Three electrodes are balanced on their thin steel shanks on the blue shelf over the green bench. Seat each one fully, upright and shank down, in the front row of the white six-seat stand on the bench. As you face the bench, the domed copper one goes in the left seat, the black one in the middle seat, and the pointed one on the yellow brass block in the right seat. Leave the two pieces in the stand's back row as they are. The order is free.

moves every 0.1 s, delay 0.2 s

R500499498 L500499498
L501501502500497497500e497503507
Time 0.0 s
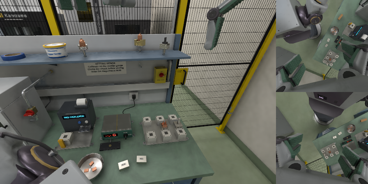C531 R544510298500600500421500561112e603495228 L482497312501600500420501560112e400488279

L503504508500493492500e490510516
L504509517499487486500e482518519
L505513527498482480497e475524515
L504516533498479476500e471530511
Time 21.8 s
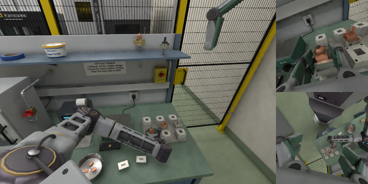C531 R543511298500600500421500561112e603495227 L521666388486544589599503515052e438598349

L499498498
hold
hold
hold
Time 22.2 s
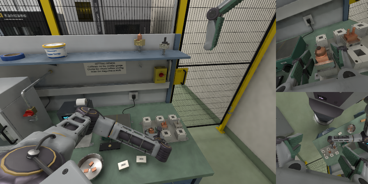C531 R543510297500600500421500561112e603495227 L521665389486544589599502515072e438598349

L501494494
L501486486
L501475482500501499500
L501465481501501498506
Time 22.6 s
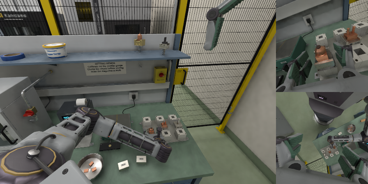C531 R543511298500600500421500561112e603495227 L521665388486544588599503514078e438598349

L498457489502502498503
L494452501502503499504
L491451512502505500500
L489450518502506500503
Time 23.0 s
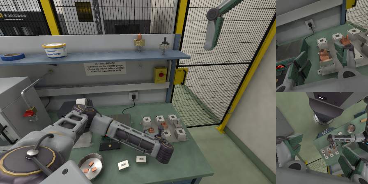C531 R543510298500600500421500561112e603495227 L521652382489544589599500512082e434594350

L488449520503505500500e473471501
L488449520503505500503
L489449520503506501500
L488449520503506501500
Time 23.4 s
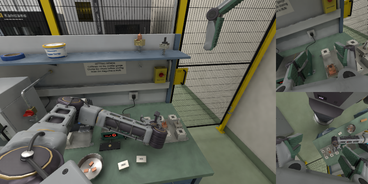C531 R543511298500600500421500561112e603495227 L517631389496542591600500504085e422583351

L488449520503506500500
L488450520503506499504
L488450520503506499500
L488449520503506500503
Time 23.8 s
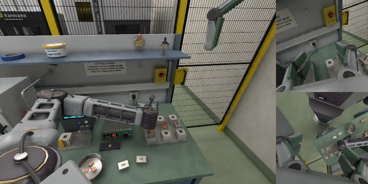C531 R544511298500600500421500561112e603495227 L512610398504539592600500495088e410572348

L488449520503505500500
L488449519503506500500
L488449519502506500500
L488449520502506499504
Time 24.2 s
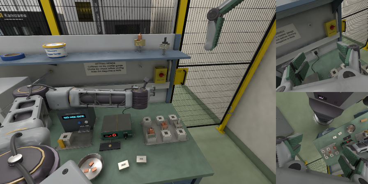C531 R544511298500600500421500561112e603495227 L507590408512535593599500487094e400565342

L488449519503506499500
L487449519503506499503
L488450520503506499500
L488450521503506499500
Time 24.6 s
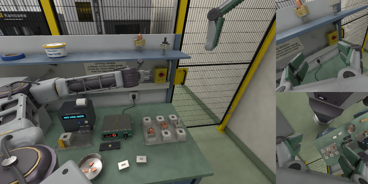C531 R544511298500600500421500561112e603495227 L502568417521532592598500478098e393560337

L488451523503506499500
L489453527502506499503
L490457532502506499500
L491462536502506500500
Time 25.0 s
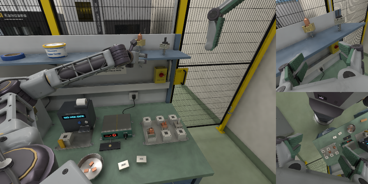C531 R544511298500600500421500561112e604495227 L497548427529529591595500469101e391558335

Re499501503 L493469540502505500500e516495513
L494475544502505499500
L496481545502504499500
L498489543502503500504
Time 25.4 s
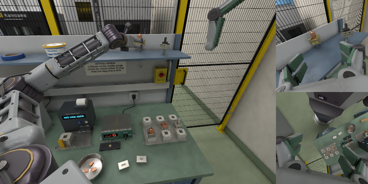C531 R544511298500600500421500561112e604495227 L493533444538528588592500461104e396556339

L500493536501503500500
L500496526
L500498514501500500497
L500499503501500500500
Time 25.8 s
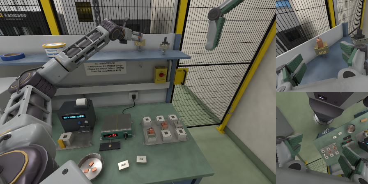C531 R544510297500600500421500561112e604495227 L492527463543526586589500455108e405555345

hold
hold
hold
hold
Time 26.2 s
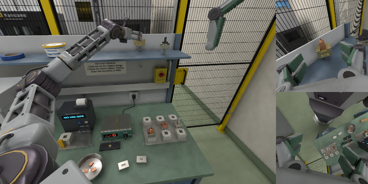C531 R544510297500600500421500561112e604495227 L491527467544526586589500454105e407554347

hold
L502499499500500500494
L505501505
L509504513501501499486
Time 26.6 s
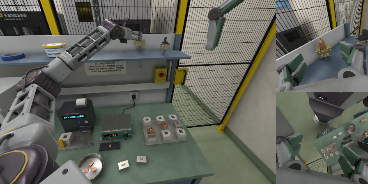C531 R544510297500600500421500561112e604495227 L492527467544526586589500455105e407554347

L513506520
L514507524501501500494
L514505522501501500500
L511503519501501500497
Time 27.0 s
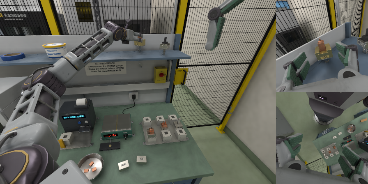C531 R544510297500600500421500561112e604495227 L495529473545525586589500454090e413555350

L509499515
L509498514
L509498513
L507499510
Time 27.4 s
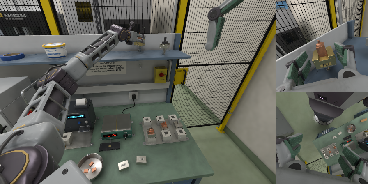C531 R544511297500600500421500561112e603495226 L500532482547525585588500452083e422554353

L504499505500499500500
L502498500500499499503
L500497498500499499503
L499497497500500500460
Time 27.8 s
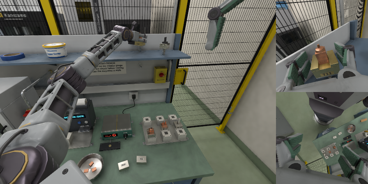C531 R544510297500600500421500561112e603495227 L503532488546525585588500452083e430553356

L500498497501500501460
L500498497501500500460
L500499498500500500490
L500499498500500500490
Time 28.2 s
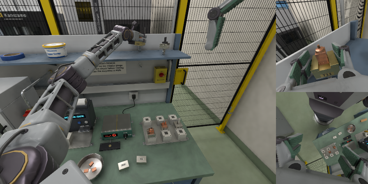C531 R544510297500600500421500561112e603495227 L503532488546524585588500452068e430553356

L500499497500500500490
hold
hold
hold
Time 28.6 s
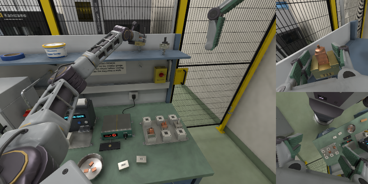C531 R544510297500600500421500561112e603495227 L503532488546524585588500452069e430553356

hold
L500488496
L501478492e506490500
L503469479e495490497
L505468464502499499500
L506476453
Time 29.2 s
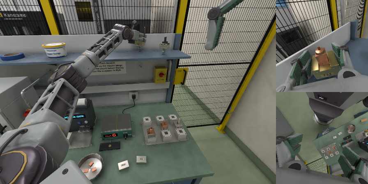C531 R544510297500600500421500561112e603495226 L503530487546526585588500453069e430552355

L506480449501499499500
L507486448501499499500
L508490446501498499500
L509493444501498499500
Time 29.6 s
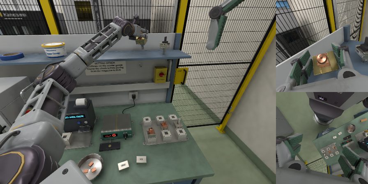C532 R544510296500600500421500561112e604495225 L505524471543526586589501455069e420551351

L509493443
L511495443502498499500
L513499444502497499500
L517506447501496499500
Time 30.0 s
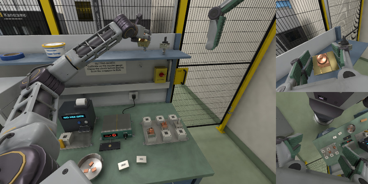C531 R544510297500600500421500561112e603495226 L508524449541526588591500458069e409553347

L521516453501496499500
L525525462501495499500e508503505
L527531471501494499500e516504509
L529535477501494499500e523506512
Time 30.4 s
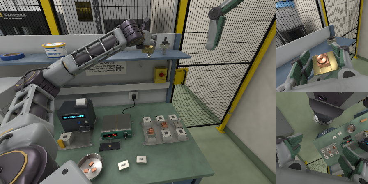C531 R544510297500600500421500561112e604495226 L515530428535525590593501464069e407555346

L529539481501494500500
L529538483501494500500
L528539483501493499500
L528539484501493499500
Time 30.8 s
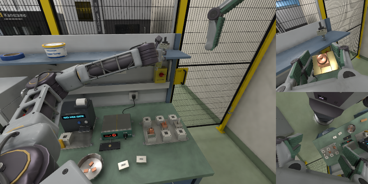C531 R544511297500600500421500561112e603495226 L526547419526525593596501473069e414557350

L528539484501494500500
L528539484500494500500
L528540484500494500500e540515507
L528540484501494500500e541515505
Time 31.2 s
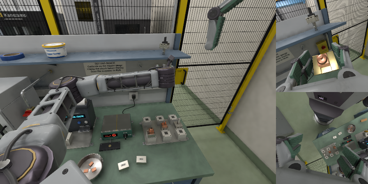C531 R543510297500600500421500561112e603495226 L538566413517524596598501483069e428564355

L528540484501494500500e544519502
L528541483500493500500e543520500
L528540483500493499500e544519497
L528540484501494499500
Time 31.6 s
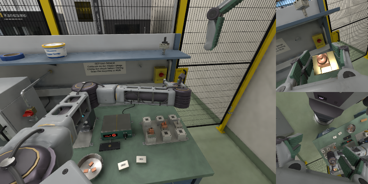C531 R543511297500600500421500561112e603495226 L550586408507523597600501492069e445571357

L528541484501494500500
L527542484500494501500
L526542484500494500500
L523542487500495500500
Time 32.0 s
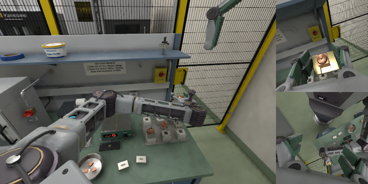C531 R543510297500600500421500561112e602495227 L562606402497523597600501503069e464580355

L519545490500496500500
L513542493500497500500
L508535496
L503528499500499500500
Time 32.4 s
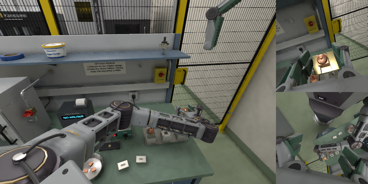C531 R543510297500600500421500561112e602495227 L572626398489523597599501511069e480590348

L500525501
L499522501e511508491
L499519501e509506492
L499512500e507505494
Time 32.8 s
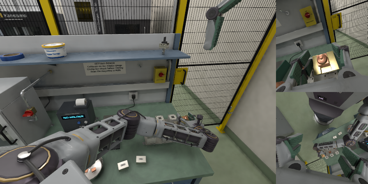C531 R543510297500600500421500561112e602495227 L575641398487523596599501514069e486597342

L497513501e503504496
hold
hold
hold
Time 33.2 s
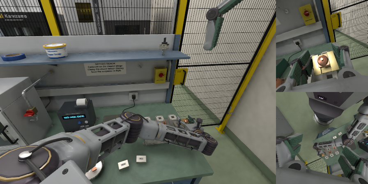C531 R543510298500600501421500561112e603495229 L576645399487521597599500514069e489599342

L494505505
L497495499
hold
hold
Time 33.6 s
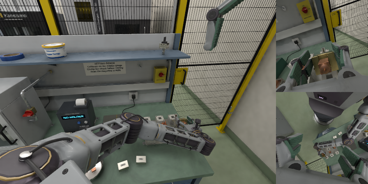C531 R543511298500600500421500561112e602495226 L575649399487523596599501513069e488599339

R499498494
L499496498
L500495499
L499490498499500500500
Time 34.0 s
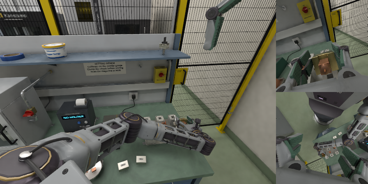C531 R543510297500600500421500561112e602495227 L575648399487524596599501513069e488599340

L499486495497500499500
R498498496 L498486493496500499500
L499488492495500499500
L499488493495499499500
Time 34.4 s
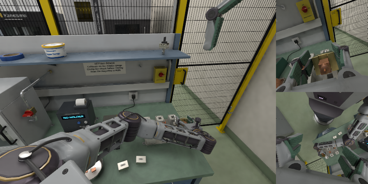C531 R543511297500600500421500561112e602495227 L575647398487527595599501513069e486598341

L499490494496499499500
L499491494496500499500
L498492494496500499500
L498492494495500498500
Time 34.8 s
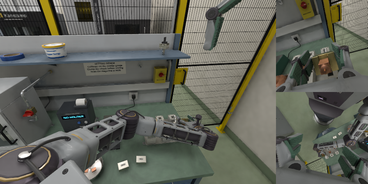C531 R543510297500600500421500561112e602495227 L575644396487536592599501514069e484597343

L498492494495500499500
L498493493494500499500
L498492492494500499500
L497493492493500498500
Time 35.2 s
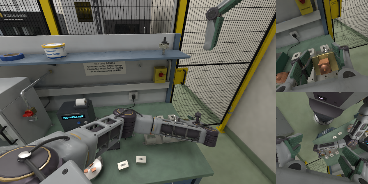C531 R543511297500600500421500561112e602495227 L574643394488544589599500514069e482596344

L497493492492500498500
L497494491491500499500
L497494491491500499500
L496494491492500499500
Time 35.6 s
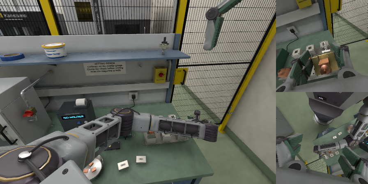C531 R543511297500600500421500561112e602495227 L573642392489555583599500514069e479596345

L495494492492500498500
L495495492491500498500
L494495492491500499500
L492494493492500499500
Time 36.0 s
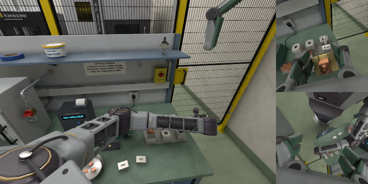C531 R543511297500600500421500561112e602495227 L571642389490566574599500514069e476596346

L492494493492500498500
L491494494491500498500
L489495494491500499500
L487495494491500499500
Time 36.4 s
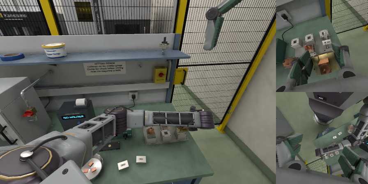C531 R543511297500600500421500561112e602495227 L569642387491576565599500514069e472596347

L486495495491500499500
L485495496491500498500
L483496496491500498500
L482496495490500499500
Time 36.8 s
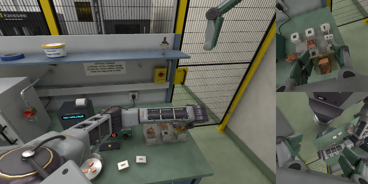C531 R543511297500600500421500561112e602495227 L563642385493584553599500513069e467597349

L482496496490500499500
L483495497491500499500
L484496496492500499500
L487495496492500499500
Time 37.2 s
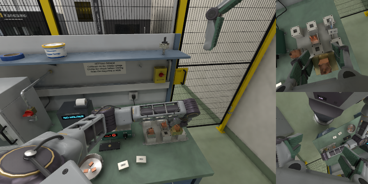C531 R543511297500600500421500561112e602495227 L556643384495591541599500513069e459597349

L491494496494499499500
hold
hold
L501493498499500500500
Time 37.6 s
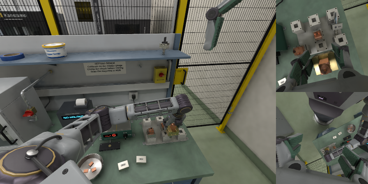C531 R543511297500600500421500561112e603495227 L550643384496595531599500514069e454598350

hold
L500493497498500499500
hold
hold
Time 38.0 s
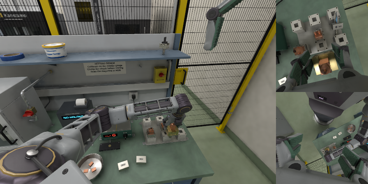C531 R543511297500600500421500561112e602495227 L550643384495595530599500514069e454597350

L498495505
L496495513499501499500
L495494518499501498500
L494495518499501498500
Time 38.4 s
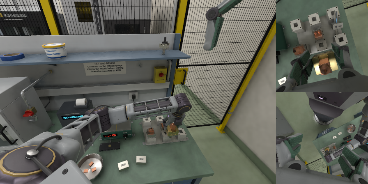C531 R543511297500600500421500561112e603495227 L550644385496596529599500514069e453597350

L494498518
L495500516500501499500
L498500512
L498501508499500499500
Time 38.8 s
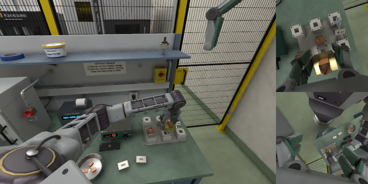C531 R543511297500600500421500561112e603495227 L548645394498596529599498513069e451596350

L499498503
L499495499
hold
hold
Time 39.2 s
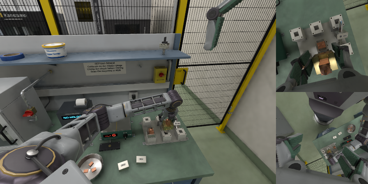C531 R543511297500600500421500561112e603495226 L547648399499596528599497512069e451597350

L500493497
hold
hold
L501493497
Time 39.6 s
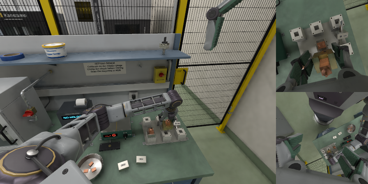C531 R543511297500600500421500561112e603495227 L547648399499596528599497512069e451597350

hold
hold
hold
L500493495
L500494493
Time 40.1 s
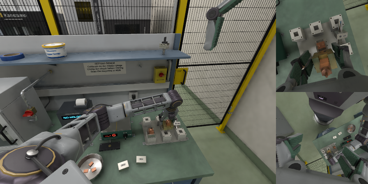C531 R543511297500600500421500561112e603495227 L547648399499596528599497512069e451597350

L501494492
L501494492499500501500
L501494492
L501494492
